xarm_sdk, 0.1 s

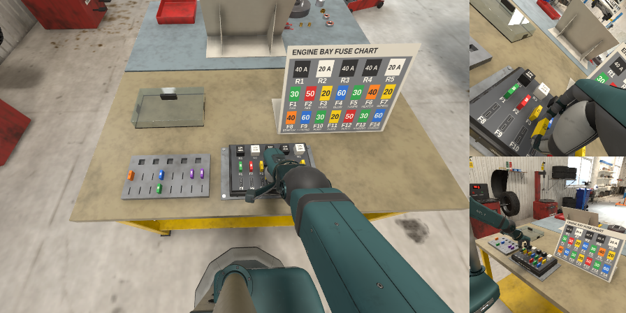R 46 443 111, 0 0 -100, 0 100 0, 13, tips 15 27 124, 15 66 125, 7 44 63. Base. Head 88 62. Camera -57 237 613, 2 47 -88, 100 -4 0
arm.set_servo_cartesian([46.0, 443.2, 110.7, -179.8, -0.2, 179.7])
arm.set_gripper_position(117)
arm.move_thumb(15.4, 27.0, 124.2)
arm.move_index(15.3, 66.0, 125.5)
arm.move_middle(6.6, 44.3, 63.2)
base.move(0.0, 0.0, 0.0)
head.move(88.0, 62.0)

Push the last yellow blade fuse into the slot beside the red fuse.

arm.set_servo_cartesian([45.6, 443.1, 110.7, -179.8, 0.2, 179.6])
arm.set_gripper_position(0)
arm.move_thumb(16.2, 37.8, 121.6)
arm.move_index(17.2, 54.2, 122.5)
arm.move_middle(6.6, 44.4, 63.2)
base.move(19.5, 0.0, 0.0)
